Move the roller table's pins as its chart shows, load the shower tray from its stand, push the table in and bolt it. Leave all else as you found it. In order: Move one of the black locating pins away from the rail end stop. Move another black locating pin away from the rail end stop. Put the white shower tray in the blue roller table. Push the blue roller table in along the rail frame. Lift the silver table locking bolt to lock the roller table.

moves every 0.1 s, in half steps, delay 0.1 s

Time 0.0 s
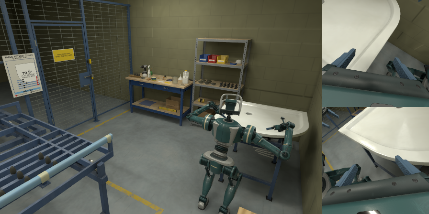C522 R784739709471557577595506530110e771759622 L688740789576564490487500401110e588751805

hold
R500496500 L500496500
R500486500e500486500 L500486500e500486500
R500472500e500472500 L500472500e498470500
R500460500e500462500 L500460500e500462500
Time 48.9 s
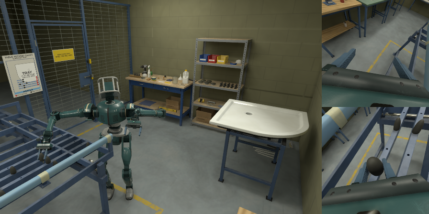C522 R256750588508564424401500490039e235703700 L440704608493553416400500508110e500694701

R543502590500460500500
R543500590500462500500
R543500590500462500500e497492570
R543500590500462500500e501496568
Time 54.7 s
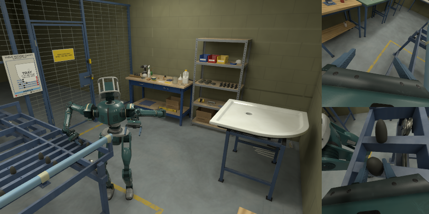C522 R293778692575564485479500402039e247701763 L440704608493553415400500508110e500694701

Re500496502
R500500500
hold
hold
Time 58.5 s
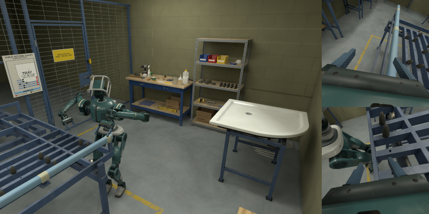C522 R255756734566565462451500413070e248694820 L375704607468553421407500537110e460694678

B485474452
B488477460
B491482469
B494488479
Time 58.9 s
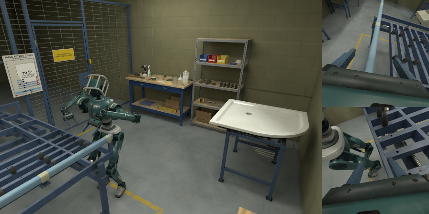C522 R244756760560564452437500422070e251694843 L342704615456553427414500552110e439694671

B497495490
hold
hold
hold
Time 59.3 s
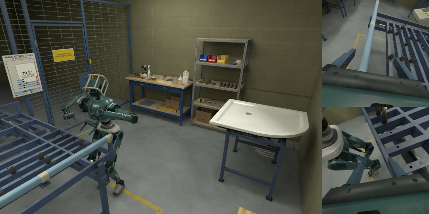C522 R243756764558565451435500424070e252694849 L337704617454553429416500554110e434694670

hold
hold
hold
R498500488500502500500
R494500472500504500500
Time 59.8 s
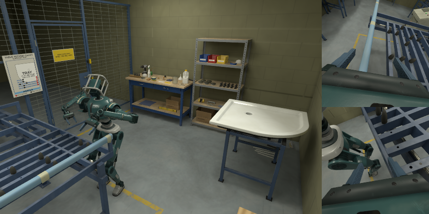C522 R243756764558565451435500424070e252694849 L337704617454553429416500554110e434694670

R489500446498508500500
R483500422498512498500
R479500408498516498500
R477502400498518500500e422520457
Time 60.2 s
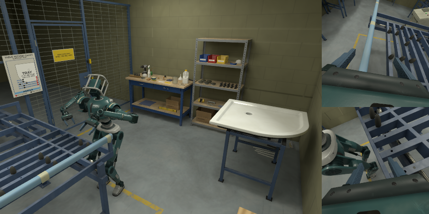C522 R241756753556564447431500427070e243696845 L337704617454553429416500554110e434694670

R477500396498518500500
R477500396498518498500
R475500396498518498500
R475500398498518500500
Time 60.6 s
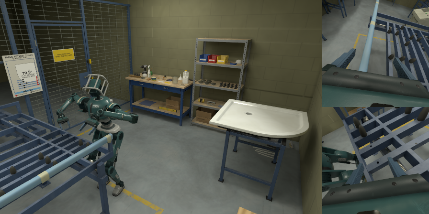C522 R236756730549563440423500437070e225699834 L337704617454553429416500554110e434694670

R475500398498518500500
R475502396498518500500
R475502396498518500500
R475500398498518498500
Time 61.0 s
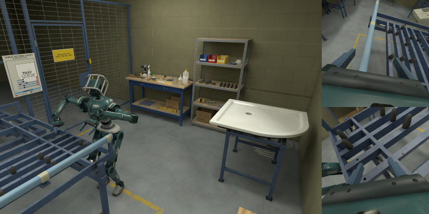C522 R232756711543562434416500446070e210700817 L337704617454553429416500554110e434694670

R475500398498518498500
R473500396498518500500
R473502396498518500500e473504410
R473500398498518500500e479498408
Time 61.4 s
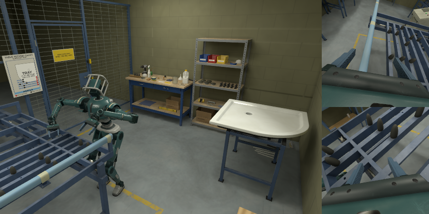C522 R226757685534560428409500458070e201703797 L337704617454553429416500554110e434694670

R475504402498518500500e487500406
R475508406498514500500e493504412
R477512414498510500500e499506416
R481516424e503510424
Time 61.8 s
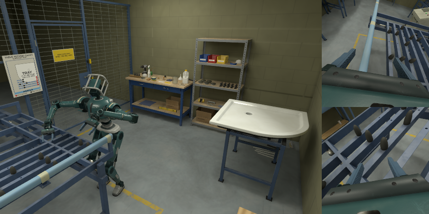C522 R222757666526559424405500468070e198703777 L337704617454553429416500554110e434694670

R483520434
R483520442500502502500
R488514458
R494508474
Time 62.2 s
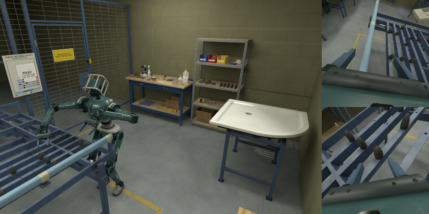C522 R218761648524559423404500470070e199706763 L337704617454553429416500554110e434694670

R496504488
hold
hold
hold
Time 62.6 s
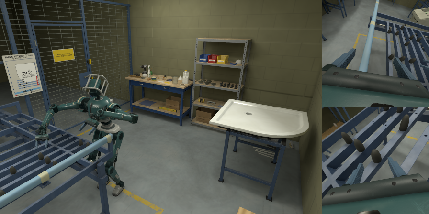C522 R218762645524559423404500471070e200708759 L337704617454553429416500554110e434694670

hold
R502508492
R504520482500500500495
R506534468
R508542460500500500492
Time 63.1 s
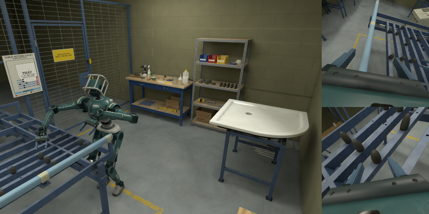C522 R218765642524559423404500471065e201709757 L337704617454553429416500554110e434694670

R512544458
R510542458500500500493
R508536464
R508526470
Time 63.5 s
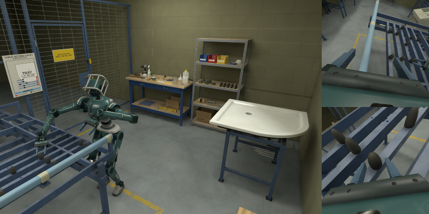C522 R220774634524559423404500471054e205716748 L337704617454553429416500554110e434694670

R506516478
R504510486
R502506494
R500502496500502500497
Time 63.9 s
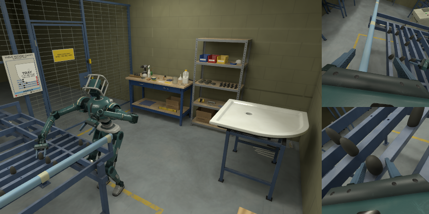C522 R222778629524559423404500471054e208720743 L337704617454553429416500554110e434694670

hold
R500500500500500500500
R500500502500498500460
R500500502500500500460
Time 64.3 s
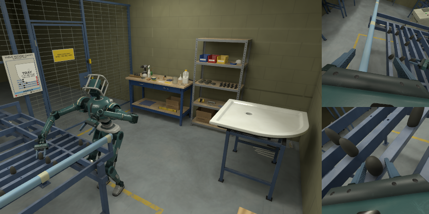C522 R222778628523559423404500471051e208720742 L337704617454553429416500554110e434694670

R500500500500500500460
R500500500500500500490
R500500500500500500490
R500500500500500500490
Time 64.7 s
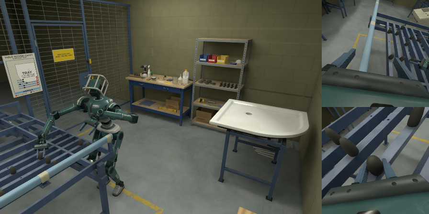C522 R222778629524559423404500471039e208720742 L337704617454553429416500554110e434694670

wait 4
R500492500
R500480500
R500462500
R502448502
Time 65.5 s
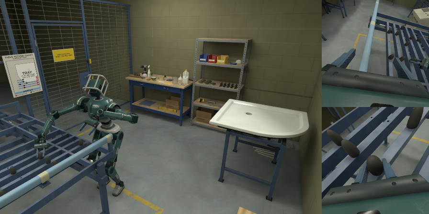C522 R222776629524559423404500471039e208719742 L337704617454553429416500554110e434694670

R510444514
R520450530
R533464550500496500500
R545478564500488498500
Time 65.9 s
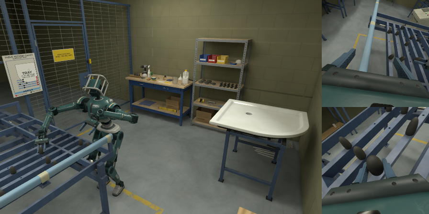C522 R225764633523559423404500471039e204709746 L337704617454553429416500554110e434694670

R553490571500478498500e483490550
R555498573500470500500e485506554
R555504573500464500500
R553504573500462500500
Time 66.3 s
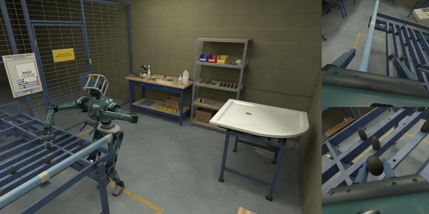C522 R234762647534559426409500458039e200706757 L337704617454553429416500554110e434694670

R553500573500460500500
R553502573500460500500
R553504573500460500500
R551504573500462498500
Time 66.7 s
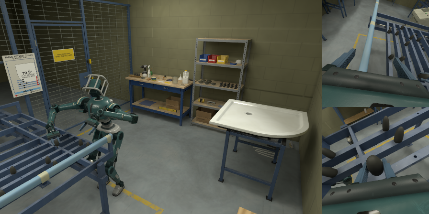C522 R247763664555559441427500431039e199711767 L337704617454553429416500554110e434694670

R551504575500462498500
R551502575500460500500
R549502573500460500500e500498516
R547504572500462500500e500496514
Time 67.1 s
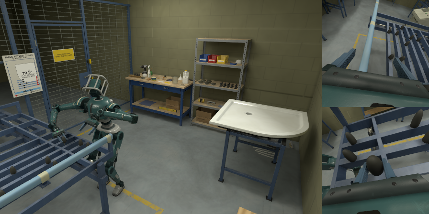C522 R258764681570559460450500413039e199713773 L337704617454553429416500554110e434694670

R547506572500470500500e500498518
R545508568500476498500
R541510562500486498500
R535510554500494500500
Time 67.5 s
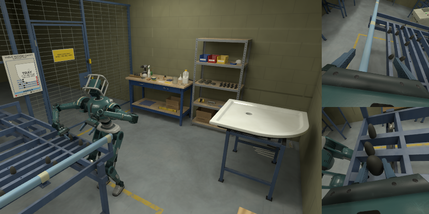C522 R268765696577558475469500405039e199713777 L337704617454553429416500554110e434694670

R526508540
R516504524
R508502510
hold
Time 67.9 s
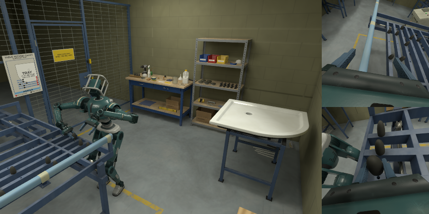C522 R273767703577559476470500405039e199712782 L337704617454553429416500554110e434694670

hold
hold
R500500500
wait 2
R498500502
R492500504
R490500504
R490502504
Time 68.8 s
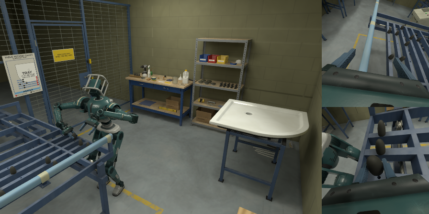C522 R273767704577559476470500404039e199712783 L337704617454553429416500554110e434694670

R490502506502500500500
R488500506
R490500504
R492502504
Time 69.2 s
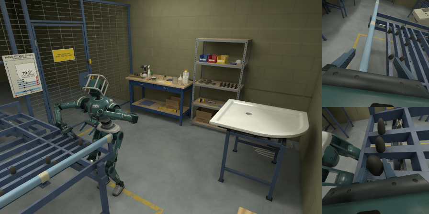C522 R271767705577559476470500405039e199712785 L337704617454553429416500554110e434694670

R494504502
R498508502
R500510500
R500510500
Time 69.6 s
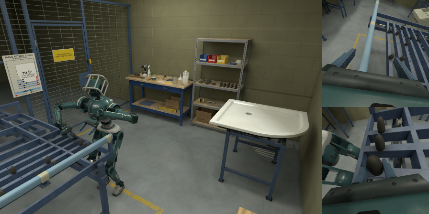C522 R269768706577559476470500404039e199712785 L337704617454553429416500554110e434694670

R500512500
R500512500
R500512500
R500512500
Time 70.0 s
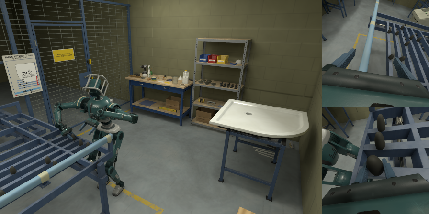C522 R269770706577559476470500404039e200713785 L337704617454553429416500554110e434694670

R500500500
hold
hold
hold
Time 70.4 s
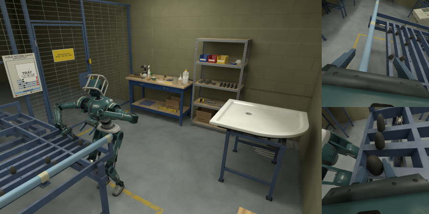C522 R269771706577559476470501405039e200713785 L337704617454553429416500554110e434694670

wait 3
R500502500
R500504500
hold
hold
R500506500
hold
R502506500
R500504498
hold
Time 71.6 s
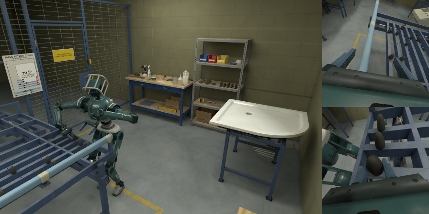C522 R269771706577559476470500404039e200713785 L337704617454553429416500554110e434694670

R498504500
R498506502
R500504502
hold
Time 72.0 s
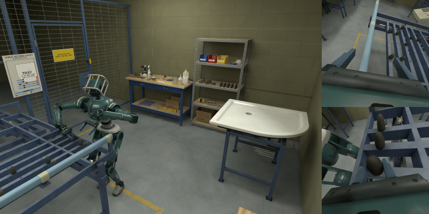C522 R269771706578559476471500404039e200713785 L337704617454553429416500554110e434694670

R502506502
hold
R504504502
R504504500
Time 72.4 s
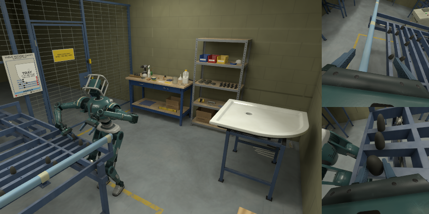C522 R269771706577559476470500404039e200713785 L337704617454553429416500554110e434694670

R502506498
R500502498
R500500502
R500504502
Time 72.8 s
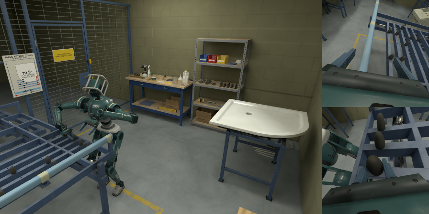C522 R270771706577559476471501404039e200713784 L337704617454553429416500554110e434694670

R500506502
R500508500
R500508500
R500508500
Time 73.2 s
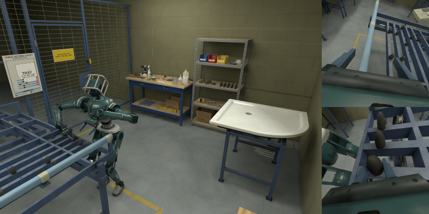C522 R270772706577559476470500404039e200714784 L337704617454553429416500554110e434694670

R500508500
R500508500
R500508500
R500508500
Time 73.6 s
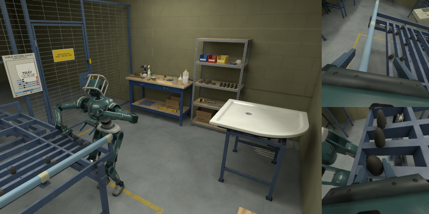C522 R270774706577559476470500404039e200714784 L337704617454553429416500554110e434694670

R500506500
R500506500
R500508500
R500508500
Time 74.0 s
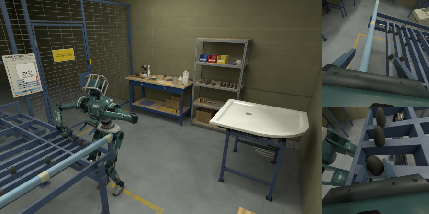C522 R270776706577559476470500404039e200715784 L337704617454553429416500554110e434694670

R500508500
R500508500
R500508500
R500508500
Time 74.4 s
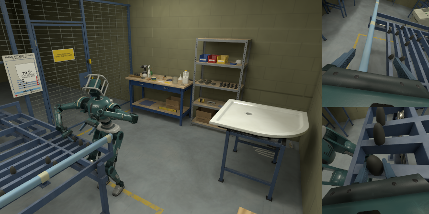C522 R270778706577559476471501404039e200716783 L337704617454553429416500554110e434694670

R500510500500500500500
hold
R498510500500500500500
hold
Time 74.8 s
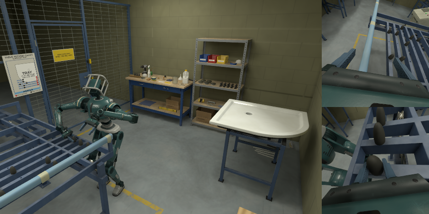C522 R270778706577558476471500404039e200716783 L337704617454553429416500554110e434694670

hold
R498508500
R498508502
R500500500500500500500
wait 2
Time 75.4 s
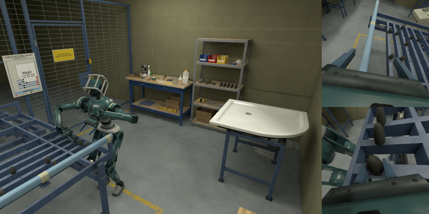C522 R270778706578558476471500404039e200716783 L337704617454553429416500554110e434694670

L500500500
hold
R500500500500500500523
hold
hold
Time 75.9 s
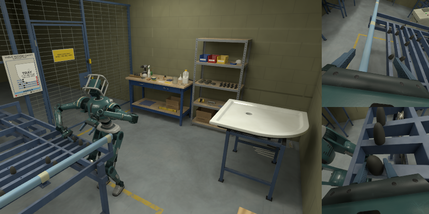C522 R270778706578558476471500404049e200716783 L337704617454553429416500554110e434694670

hold
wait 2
R498500500
R496494500
R494482502500500500503
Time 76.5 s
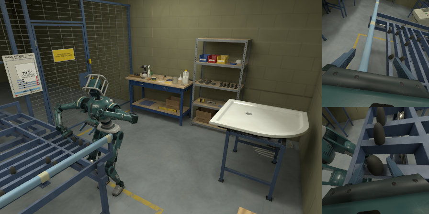C522 R270778706578558476471500404062e200716783 L337704617454553429416500554110e434694670

R492466504
R486452504
R484440506500500500503
R482436504500500500505
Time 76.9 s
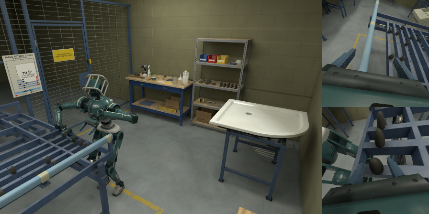C522 R268773707578558476471500404065e200713786 L337704617454553429416500554110e434694670

R482438492500504500500
R480446474500512498500
R479466448500522498500
R475484426500530500500
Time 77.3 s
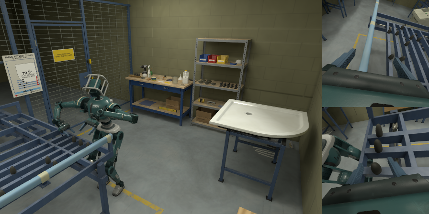C522 R263758705577558473467500406070e200709790 L337704617454553429416500554110e434694670

R473494414500534500500
R471498410500536498500e494500460
R471500408500536498500
R471502408498536500500
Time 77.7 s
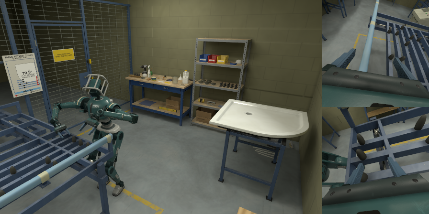C522 R258756687568558455445500417070e199709783 L337704617454553429416500554110e434694670

R471502408498538502500
R469502408500538500500
R469502410500538500500
R469502412500538500500
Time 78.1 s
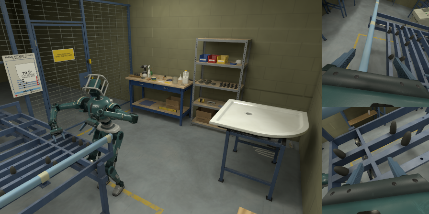C522 R251756667554557438424500435070e199710771 L337704617454553429416500554110e434694670

R469502414500534500500
R471508416500528500500e511488436
R473514420500520500500
R477520428500512502500
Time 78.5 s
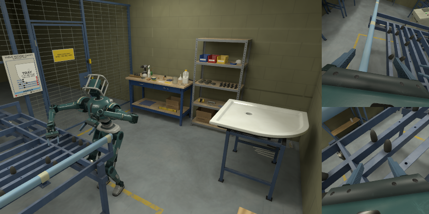C522 R246756650539557428412501453070e200708757 L337704617454553429416500554110e434694670

R479522434
R481522442
R486518458
R492510474
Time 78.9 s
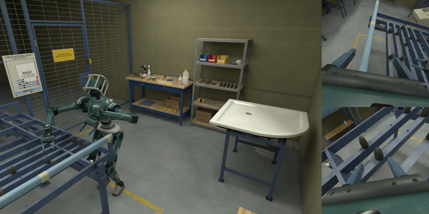C522 R241761633533558425409500460070e205711745 L337704617454553429416500554110e434694670

R496504488498500500500
hold
hold
hold
